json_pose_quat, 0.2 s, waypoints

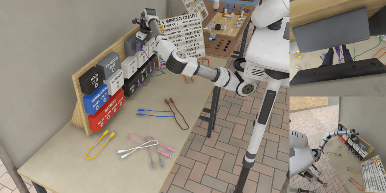R 865 -69 323, 33 0 -94, 0 -100 0, 28. Base. Camera 145 1166 1051, 39 -69 -61, -88 -46 -4
{"arm": {"position": [0.865, -0.069, 0.323], "rotation": [0.001, -0.986, -0.001, -0.167], "gripper": 0.028}, "base": [0.000, 0.000, 0.000]}

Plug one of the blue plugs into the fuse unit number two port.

{"arm": {"position": [0.826, -0.055, 0.349], "rotation": [0.001, -0.986, -0.004, -0.169]}}
